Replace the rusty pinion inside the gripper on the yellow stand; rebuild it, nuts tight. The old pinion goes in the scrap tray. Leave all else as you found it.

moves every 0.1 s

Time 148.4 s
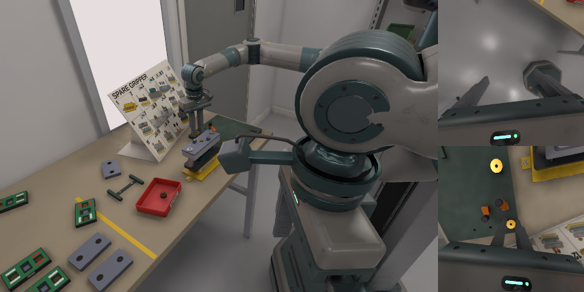C536 R474646474500600500420500439023e537574532 L522585290500600500497500600128e599512253

R501487499500499500500
R501481494500493500500
R501476486500487500500
R501470473501478500500
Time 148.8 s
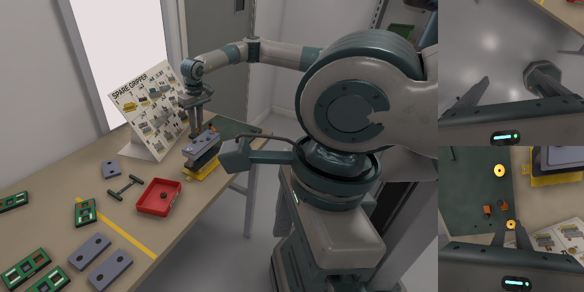C536 R474640472500600500426500433023e536572531 L522585290500600500497500600128e599512253

R501466462501471500500
R501465453501466500500
R501464449500464500500
R501464447500464499500
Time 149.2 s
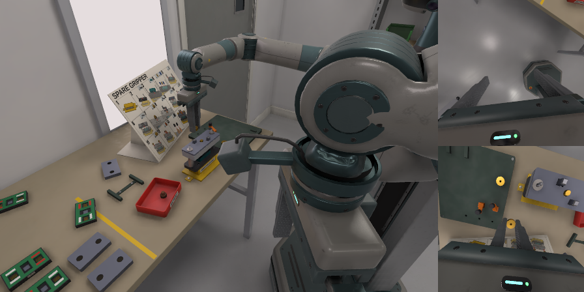C536 R474629456500600500457500410023e530567523 L522585290500600500497500600128e599512253

R501464447499464499500
R501464447500464500500
R501465446499464500500e479479458
R501470444500464501500
